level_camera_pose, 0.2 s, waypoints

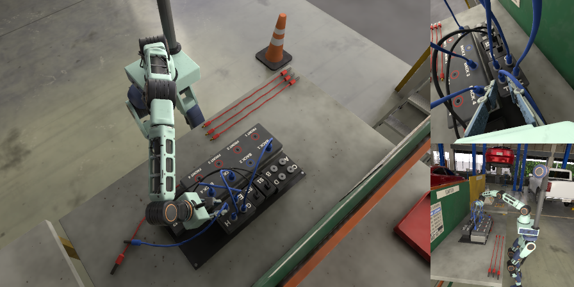R 1 978 300, 54 79 29, 48 -1 -88, 28. Base. Camera 1161, -1 87 50, 100 1 0
R500744325554579529548499412028 B500500500

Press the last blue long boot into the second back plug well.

R496740323554580527545499411028
